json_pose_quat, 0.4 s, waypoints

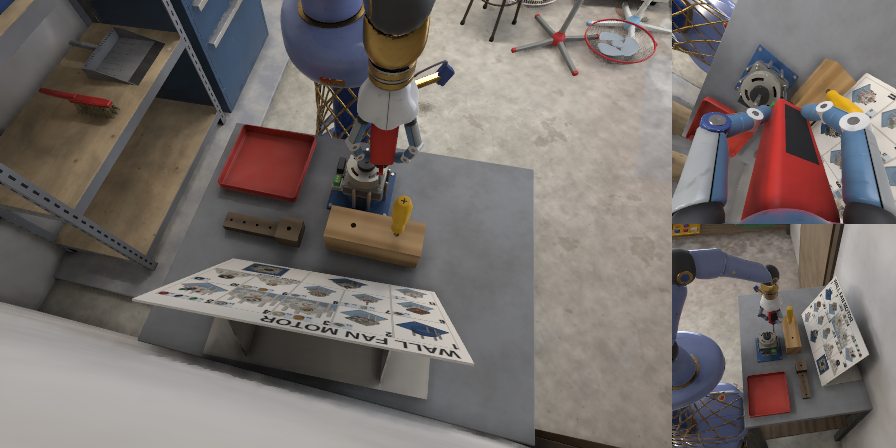R 458 188 213, 0 1 -100, 99 13 0, 40, tips 0 -24 145, 25 16 144, -26 15 145. Base. Camera 830 219 688, -41 -14 -90, -23 97 -5
{"arm": {"position": [0.458, 0.188, 0.213], "rotation": [0.002, -0.658, -0.753, -0.002], "gripper": 0.040, "thumb": [0.000, -0.024, 0.145], "index": [0.025, 0.016, 0.144], "middle": [-0.026, 0.015, 0.145]}, "base": [0.000, 0.000, 0.000]}

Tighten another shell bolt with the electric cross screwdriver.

{"arm": {"position": [0.458, 0.189, 0.207], "rotation": [0.004, -0.658, -0.753, 0.000], "gripper": 0.026, "thumb": [0.000, -0.008, 0.138], "index": [-0.015, 0.001, 0.118], "middle": [0.017, 0.002, 0.118]}}
